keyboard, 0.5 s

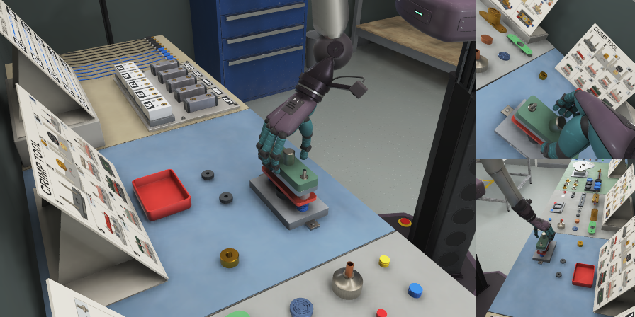R 89 511 739, 0 100 0, -83 0 -56, 63, tips 15 8 124, 22 85 126, 4 85 125, -13 86 122, -27 88 109. Camera 1401, -2 56 83, 100 4 0

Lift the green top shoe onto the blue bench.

> f4 w1 x6 thumb 0 5 0 index -1 -4 0 middle 0 -5 0 ring 0 -5 0 little 0 -5 0
